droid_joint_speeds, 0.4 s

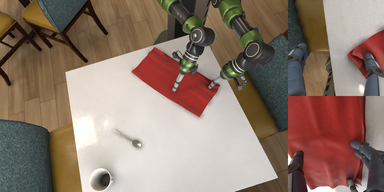R joints -58 25 67 -40 -79 -106, 441 219 18, 3 0 -100, -98 22 -3, 113, tips 0 -84 141, 12 41 146, -12 51 146. L joints 38 -4 107 35 -102 95, 389 403 22, -5 8 -100, 58 -81 -10, 126, tips 0 76 145, 12 -74 147, -12 -74 147. Torso joints 607. Camera 886 342 879, -29 -27 -92, -48 87 -10

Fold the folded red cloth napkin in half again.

[0.05, -0.21, 0.31, 0.02, -0.05, -0.11, 0.11, 0.000, 0.000, 0.000, 0.000, 0.000, 0.000, 0.000, 0.000, 0.000, 0.00, 0.00, 0.00, 0.00, 0.00, 0.00, 0.07, 0.000, -0.003, 0.001, 0.000, 0.000, 0.000, 0.000, 0.000, 0.000, 0.000]
